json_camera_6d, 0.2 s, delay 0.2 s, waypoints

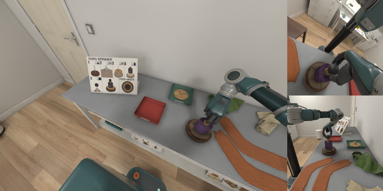R 355 122 505, 0 67 74, -63 58 -52, 31, tips 15 23 124, 24 69 125, 6 69 125, -10 43 56, -22 42 51. Base. Camera 633, 0 -67 -75
{"arm": {"position": [0.355, 0.122, 0.505], "rotation": [0.775, 0.470, -0.422, -0.632, 0.577, -0.518], "gripper": 0.031, "thumb": [0.015, 0.023, 0.124], "index": [0.024, 0.069, 0.125], "middle": [0.006, 0.069, 0.125], "ring": [-0.010, 0.043, 0.056], "little": [-0.022, 0.042, 0.051]}, "base": [0.000, 0.000, 0.000]}

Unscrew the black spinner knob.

{"arm": {"position": [0.355, 0.122, 0.505], "rotation": [0.745, 0.497, -0.445, -0.667, 0.556, -0.495], "gripper": 0.038, "thumb": [0.015, 0.019, 0.124], "index": [0.024, 0.074, 0.125], "middle": [0.006, 0.074, 0.125], "ring": [-0.010, 0.044, 0.055], "little": [-0.021, 0.042, 0.051]}, "base": [0.000, 0.000, -0.001]}
